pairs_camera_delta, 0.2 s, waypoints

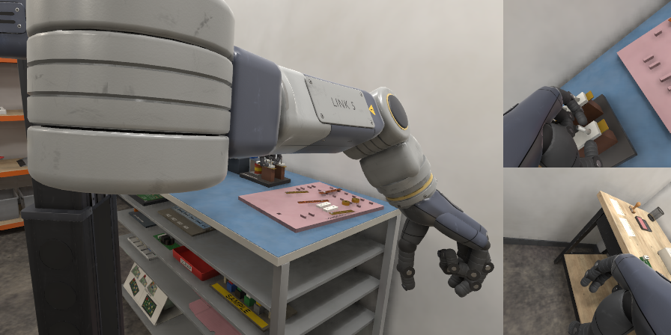R 243 151 464, -3 97 25, 100 4 -2, 49, tips 15 14 125, 24 79 126, 6 78 125, -10 40 66, -21 40 60. L 76 -2 1428, -2 97 25, -77 14 -62, 13, tips 18 -27 107, 18 -66 108, 7 -45 63, -10 -43 56, -22 -42 51. Base. Camera 428, 4 -97 -25

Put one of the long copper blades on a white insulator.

R: position x=+0 y=+0 z=+0 grip=+1 thumb thumb_x=+0 thumb_y=+0 thumb_z=+0 middle middle_x=+0 middle_y=-1 middle_z=+0 ring ring_x=+0 ring_y=+0 ring_z=+0 little little_x=+0 little_y=+0 little_z=-1 | L: position x=+0 y=-5 z=-2 grip=+1 thumb thumb_x=+0 thumb_y=+1 thumb_z=+0 index index_x=+0 index_y=+0 index_z=+0 middle middle_x=+0 middle_y=+2 middle_z=+6 ring ring_x=+0 ring_y=+1 ring_z=+4 little little_x=+0 little_y=+2 little_z=+4 | base forward=+0 left=+0 turn_left=+0.0
